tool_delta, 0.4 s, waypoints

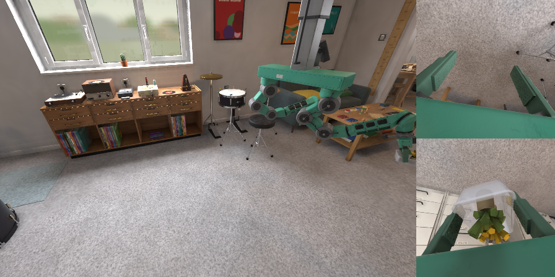R 1157 644 840, 29 94 -20, 58 0 81, 84. L 916 749 1473, 0 100 0, -61 0 79, 104. Base. Camera 899, -1 51 86, 100 2 0

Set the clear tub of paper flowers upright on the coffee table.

R501500500500500500494 L500501500500500500500 B627458590
